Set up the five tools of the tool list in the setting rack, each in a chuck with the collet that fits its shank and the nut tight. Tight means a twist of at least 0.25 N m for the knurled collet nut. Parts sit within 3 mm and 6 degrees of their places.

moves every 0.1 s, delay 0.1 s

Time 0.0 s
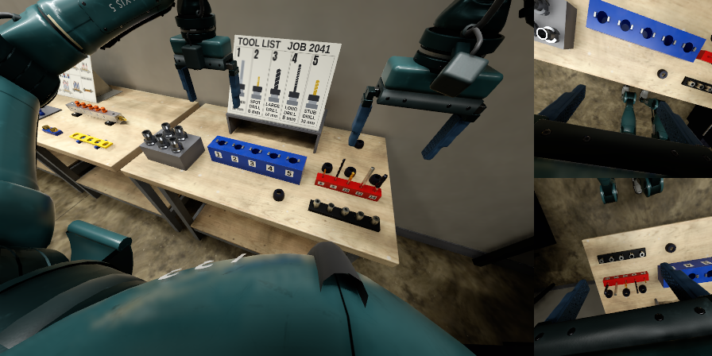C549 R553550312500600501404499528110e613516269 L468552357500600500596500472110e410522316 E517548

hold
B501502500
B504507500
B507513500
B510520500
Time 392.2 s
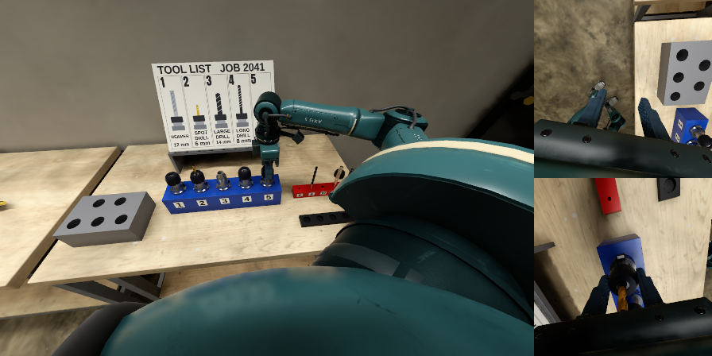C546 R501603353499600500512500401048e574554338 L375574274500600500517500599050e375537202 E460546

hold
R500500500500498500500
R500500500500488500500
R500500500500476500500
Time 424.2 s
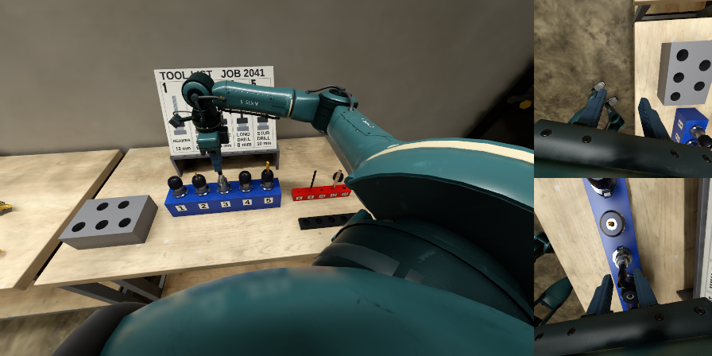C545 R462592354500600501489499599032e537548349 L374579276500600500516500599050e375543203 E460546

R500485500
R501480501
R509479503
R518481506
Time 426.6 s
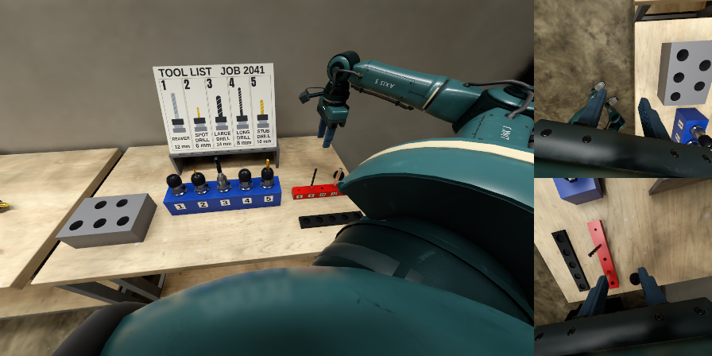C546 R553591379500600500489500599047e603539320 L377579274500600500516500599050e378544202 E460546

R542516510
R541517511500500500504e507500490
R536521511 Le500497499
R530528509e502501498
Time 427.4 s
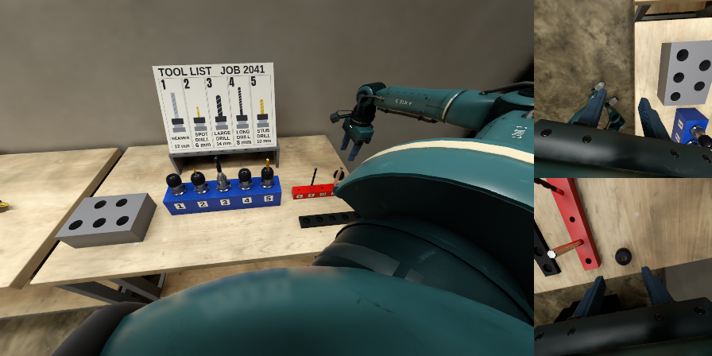C546 R578613386500600500488500599056e605539318 L377578274500600500516500599050e378543202 E460546

R501540501
R502534501
R500529500
R500523499
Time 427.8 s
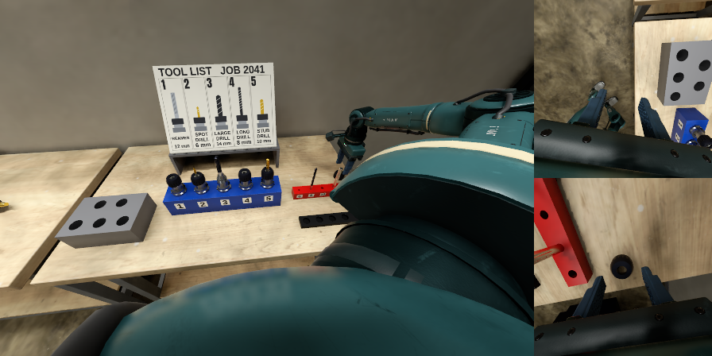C546 R579630386500600500489500599056e601542322 L377578274500600500516500599050e378543202 E460546

R500516500
R500510500
R500505500
hold
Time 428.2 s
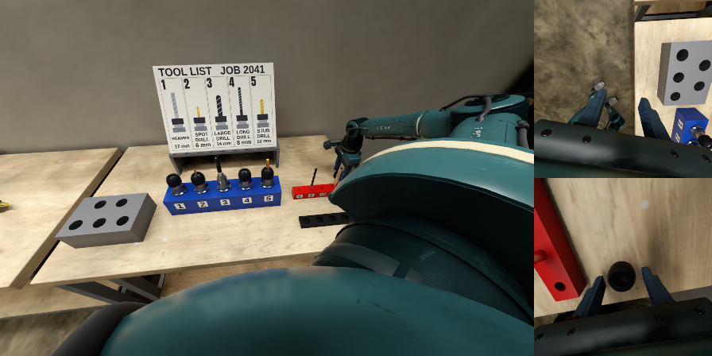C546 R578636386500600500489500599056e600544323 L377578274500600500516500599050e378543202 E460546

hold
R500500499500500500494
R500500498500500500460
R500500499500500500460
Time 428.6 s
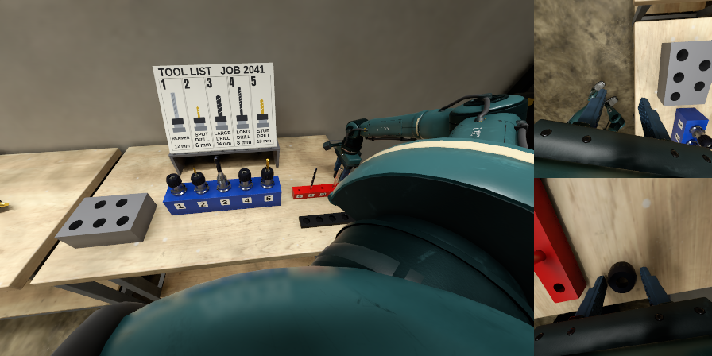C546 R578637386500600500489500599043e600543323 L377579274500600500516500599050e378543202 E460546

R500500500500500500460
R500500500500500500490
R500500500500500500490
R500500500500500500490
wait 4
R500497500e504504496 Le500505501
R501493499
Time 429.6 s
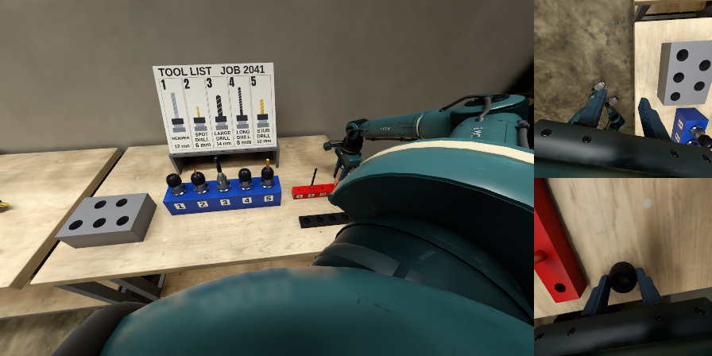C546 R578637386500600500488500599040e601544323 L377578274500600500516500599050e378544202 E460546

R501487499
R500482500
R500478500
R500473501
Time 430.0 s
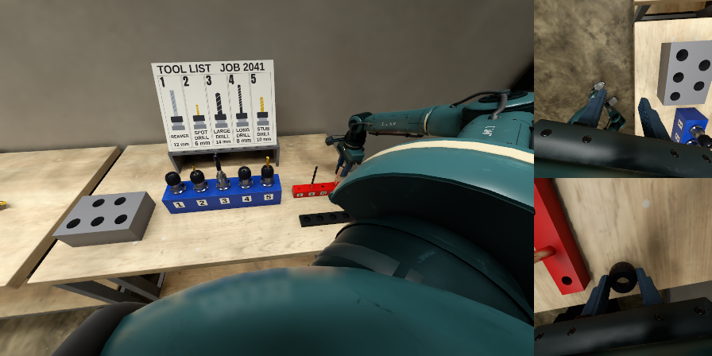C546 R577626384500600500489500599040e601538318 L375574274500600500517500599050e375540202 E460546

R500467501
R499462500
R500458500
R500457500
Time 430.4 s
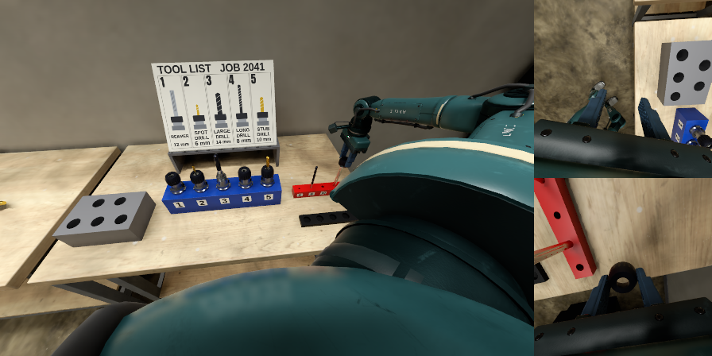C546 R577611384500600500489500599040e603535314 L375574274500600500517500599050e375540202 E460546

R500456500
R499455500
R498455500
R496456500
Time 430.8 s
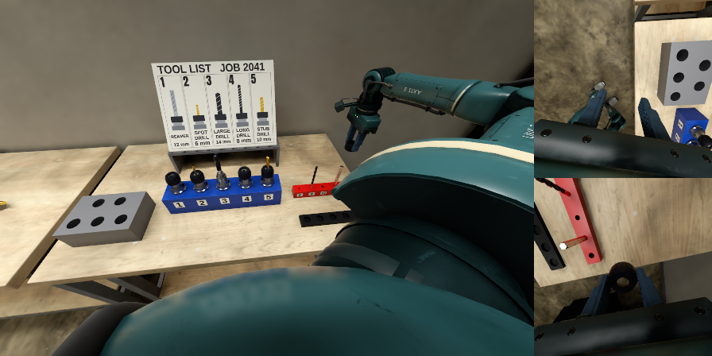C546 R577592384500600500489500599040e605533312 L375574274500600500517500599050e375540202 E460546

R489460498
R479466495
R468476492
R460486492
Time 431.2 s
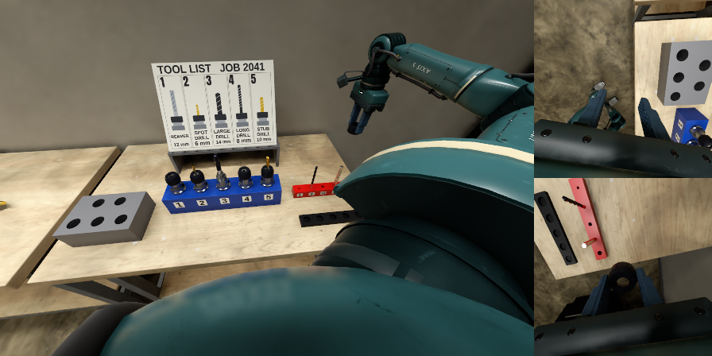C546 R570575382500600500489500599040e603534315 L375574274500600500517500599050e375540202 E460546

R457494492
R456498491
R457499491500500500500
R458497491
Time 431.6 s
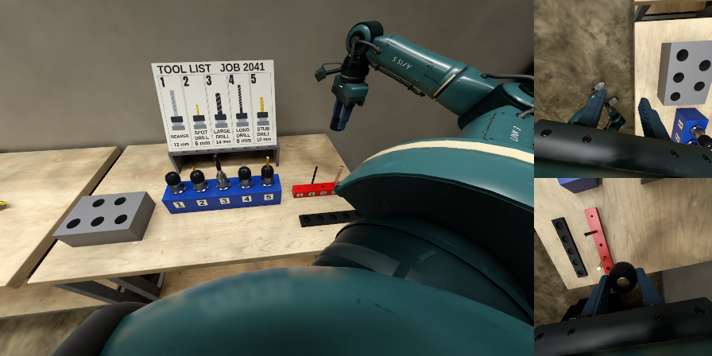C546 R552573379501600500489500599040e597537322 L375574274500600500517500599050e375540202 E460546

R457498491
R456499491e479506519
R455499492
R456500491
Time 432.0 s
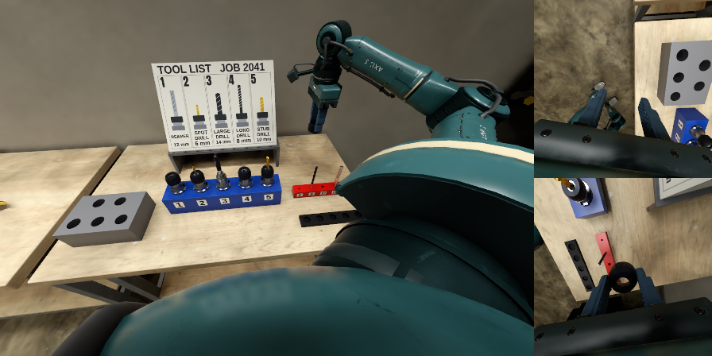C546 R533572375501600500489500599040e588541331 L375574274500600500517500599050e375539202 E460546

R456500490e473505518
R457499489 Le500502501
R458500486e473503516
R459500484
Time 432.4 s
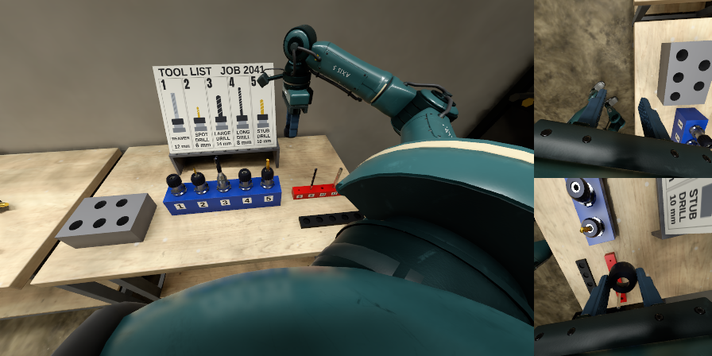C546 R516577372501600500489500599040e578548340 L377579274500600500516500599050e378545202 E460546

R459498484e473494512
R460499484e473490511
R460500485e472490510
R460499486e470490509
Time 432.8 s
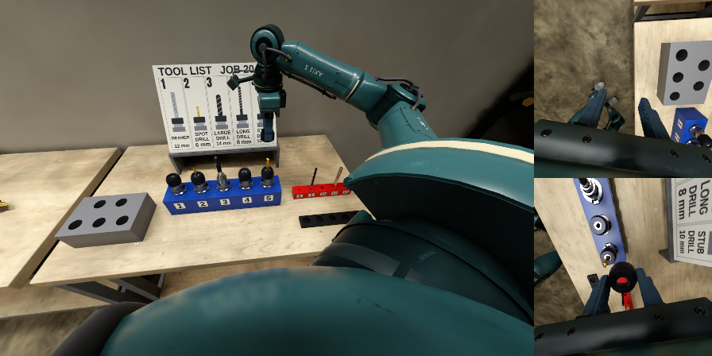C546 R497574364501600501489500599040e564542343 L375575274500600500517500599050e375541202 E460546

R459499486 Le500502501
R460501486e467491507
R462502487e470486505 Le500505501
R464499488
